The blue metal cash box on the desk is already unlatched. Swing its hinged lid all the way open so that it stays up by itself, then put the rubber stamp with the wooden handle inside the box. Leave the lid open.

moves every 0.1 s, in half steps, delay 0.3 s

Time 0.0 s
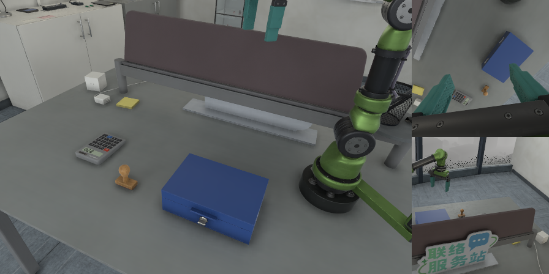C537 R535541417500600500538500407094e601518394

hold
R495508491500508500500
R489522477500520500500
R484536459500534500500
R479550446500548500500
R473560436500556500500
R469568430500564500500
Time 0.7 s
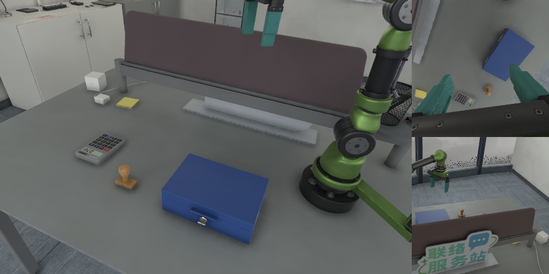C537 R533544413500600500528500404094e602518394

R468572427500566500500
R470572428499566502500
R469572430499568502500
R469574430500568500500
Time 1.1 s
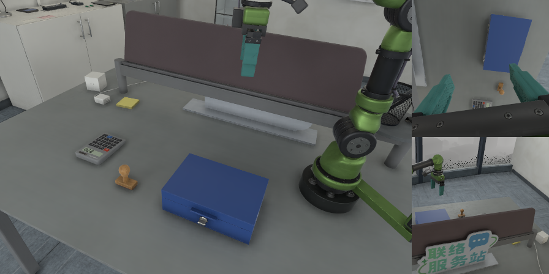C537 R527558399501600500485500401094e603518393

R471576431500568500500
R472578434499568502500
R471580435499566502500
R473580436499566502500
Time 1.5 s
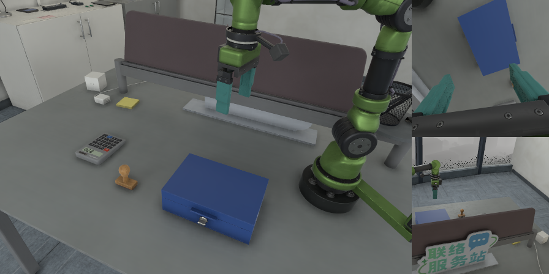C537 R521574383501600501439501420094e598518392

R472582438499568502500
R473584441500568500500
R475586444500566500500
R476590447499566502500
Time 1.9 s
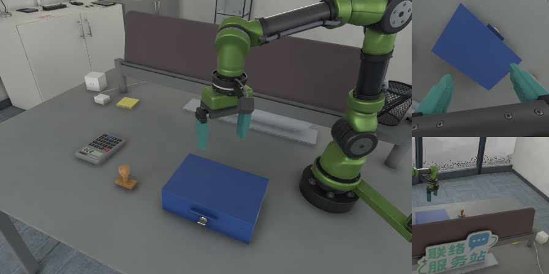C537 R515592369500600500409500459094e589520390

R478586457499562502500
R481578465499556502500
R486564473499544502500
R492546483500532500500
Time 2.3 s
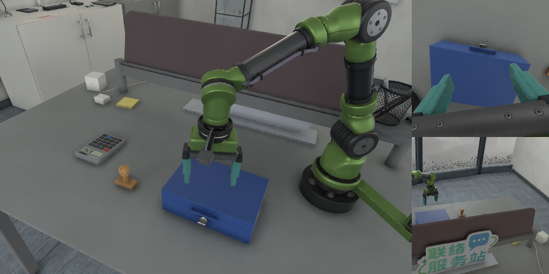C537 R509611357501600500400501508094e577524386

R494526493500518500500
R496510498
R500502500499502502500
hold
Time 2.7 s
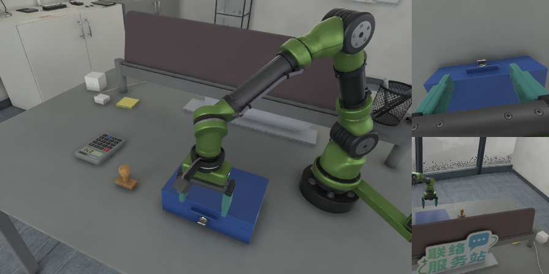C537 R507624352501600500407500537094e568528381

R500498500500500500500
R498510499
R498526499
R500540500
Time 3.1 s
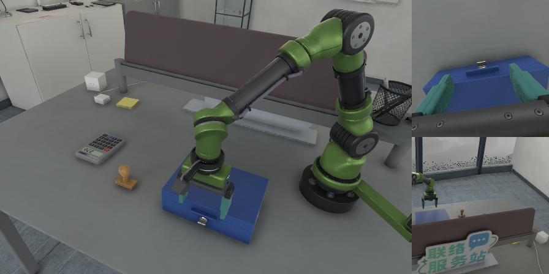C537 R507624352500600500408500538094e568528381

R500548500e476514500
R500542500
R499528502
R500514500
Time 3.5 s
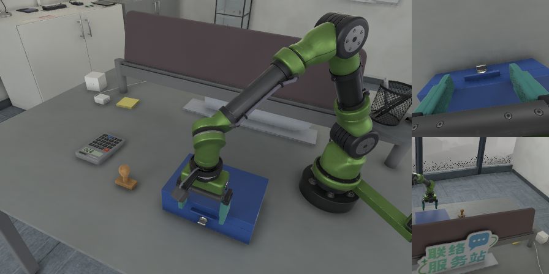C537 R507631352500600500408500538094e566530380

R502506501
hold
R500500500500500500460
R500500500500500500460
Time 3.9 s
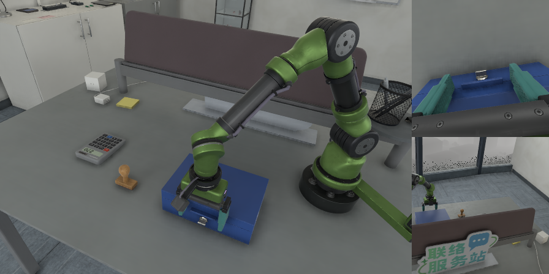C537 R507636352500600500408500538094e562532380

R500500500500500500460
R500500500500500500460
R500500500500500500460
R500500500500502500490
R500500500500502500490
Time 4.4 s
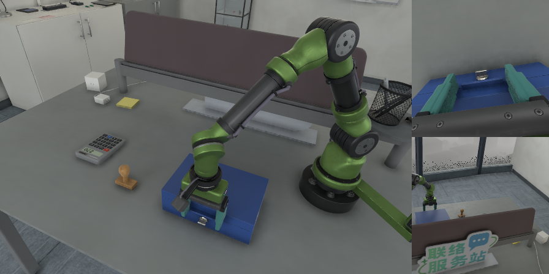C537 R507636352500600500408500538073e562532380

R500492500500502500490
R501480503
R502460505
R505442509
R508426517
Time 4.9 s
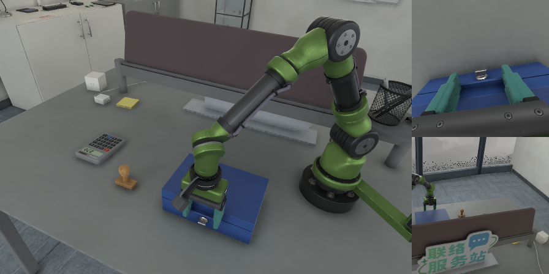C537 R507635352500600500408500538070e562532380

R510416527
R515414538
R519416549
R523424559
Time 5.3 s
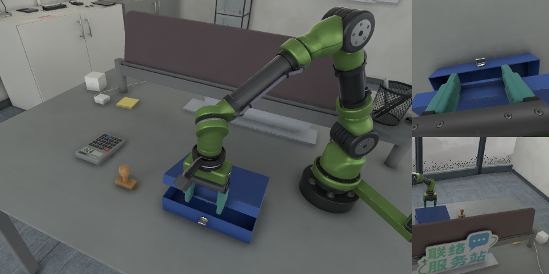C537 R508622354500600500408500538070e569528382

R527432566
R529440574
R533450580
R533462584503500499500
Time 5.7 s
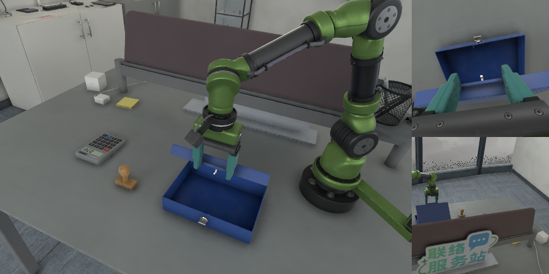C537 R512604365499600499408500538069e581522387

R535474585
R536486583
R533496580
R529504569
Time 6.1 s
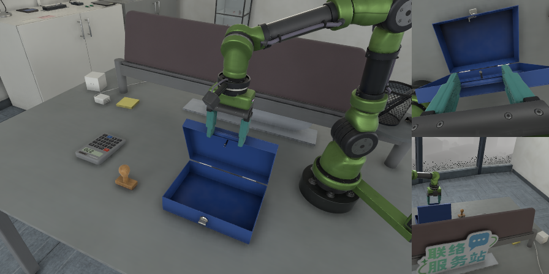C537 R520594383500600499408500538069e594519391

R523508555
R516510541
R511508527501500498517
R507506514
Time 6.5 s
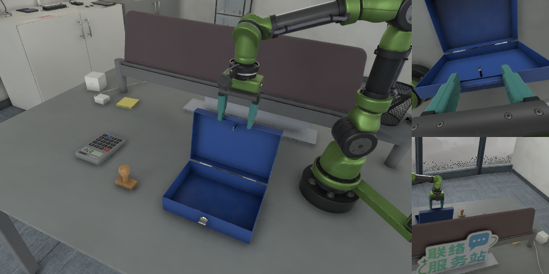C537 R526593399500600500408500538070e602518393

hold
hold
R500500500
hold
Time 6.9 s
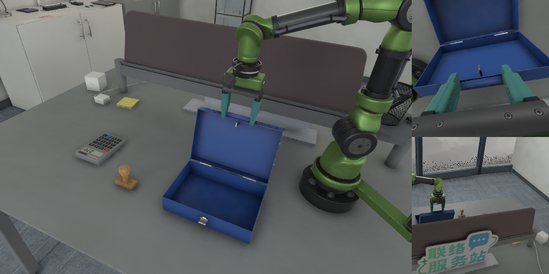C537 R529595404500600500408500538075e603518393

hold
R482486487501500503500
R459476474499500506500
R437476466498500508500
R417482465500500509471
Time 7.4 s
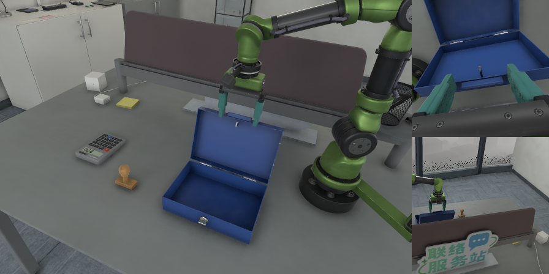C537 R528594404500600500408500538087e603518393

R402494469500500509500
R395510475500500509500
R394524481499500511500
R394534485499500513500
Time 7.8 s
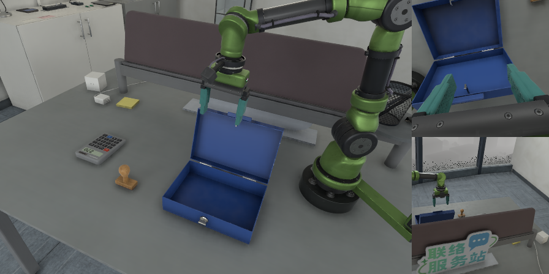C537 R513590397495600500408495538087e595519393

R397544489499500513500
R400550493501500512500e420538505
R403556494501502512500
R407562496499502513500
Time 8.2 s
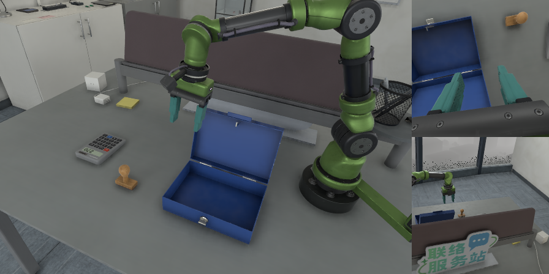C537 R490595393488599499408489538058e576524392

R412568494499500513500
R418572497501500512500
R427568496499500511500
R438560495500500509500
